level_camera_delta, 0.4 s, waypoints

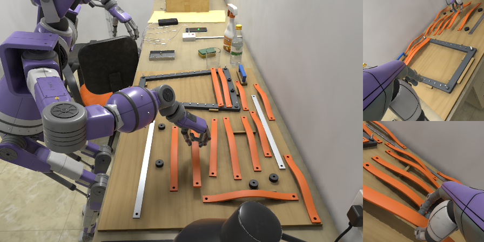R 27 641 716, 0 100 1, 100 0 0, 19, tips 15 31 124, 24 65 125, 6 65 125, -10 36 62. L -297 494 1346, 0 100 0, -90 0 43, 96, tips 15 12 123, 21 -106 124, 4 -106 125, -13 -107 122. Base. Camera 1479, -2 61 79, 100 3 0

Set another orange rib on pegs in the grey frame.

R509457565499500496485t501512497i499494498m500494498r500500500 L500500500 B500500500
